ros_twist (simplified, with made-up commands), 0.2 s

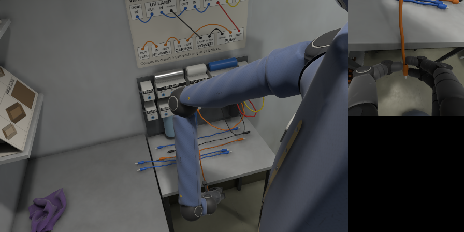R 464 -387 676, 21 -71 -67, -89 -42 16, 5, tips 0 -17 158, 15 6 160, -15 14 160. Base. Camera 152 473 1883, 38 -70 -61, -91 -41 -9

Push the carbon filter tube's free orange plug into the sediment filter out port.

twist: {linear: {x: 0.006, y: 0.012, z: 0.052}, angular: {x: 0.08, y: -0.09, z: -0.09}}
gripper: {position: 0.000}
thumb: {thumb_x: 0.000, thumb_y: 0.005, thumb_z: 0.000}
index: {index_x: 0.000, index_y: 0.000, index_z: 0.000}
middle: {middle_x: 0.000, middle_y: 0.000, middle_z: 0.000}
cmd_vel: {linear: {x: 0.000, y: 0.000}, angular: {z: 0.00}}
